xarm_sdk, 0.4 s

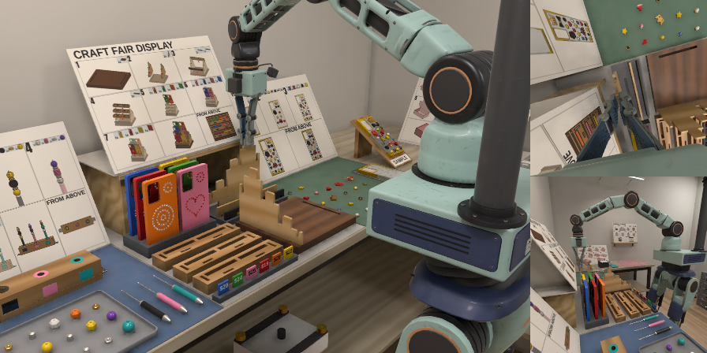R 664 -140 175, 0 -1 -100, -100 -1 0, 5. Base. Camera -320 854 575, 64 -69 -34, -73 -68 0
arm.set_servo_cartesian([664.4, -140.0, 174.8, -179.9, -0.4, -89.7])
arm.set_gripper_position(30)
base.move(0.0, 0.0, 0.0)

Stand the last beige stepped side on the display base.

arm.set_servo_cartesian([607.0, -159.0, 213.4, -179.9, -0.3, -89.5])
arm.set_gripper_position(0)
base.move(-0.1, -0.2, 0.0)
